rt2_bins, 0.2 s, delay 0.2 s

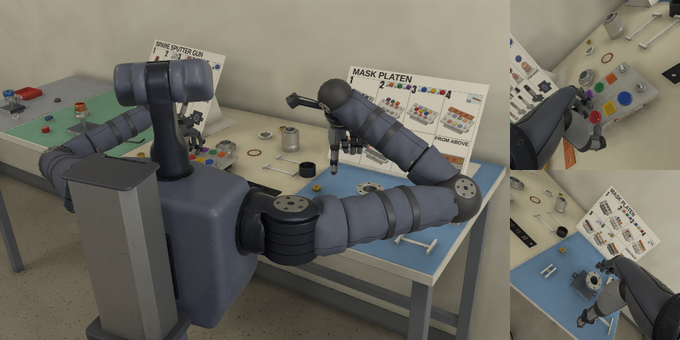R 449 -204 196, 0 0 -100, 100 0 0, 96, tips 15 -12 123, 21 106 124, 4 106 125, -13 107 122, -28 104 102. L 615 326 38, 0 0 -100, -98 18 0, 22, tips 16 -21 106, 17 -72 107, 6 -44 72, -10 -41 62, -21 -39 58. Base. Camera -704 -544 785, 80 40 -45, 42 -91 -5

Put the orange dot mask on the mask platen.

0 128 128 128 128 128 128 0 128 128 128 128 128 128 128 128 128 128 128 128 128 128 128 128 128 132 129 127 129 218 128 129 128 128 127 128 128 128 129 128 128 129 128 128 129 128 128 128
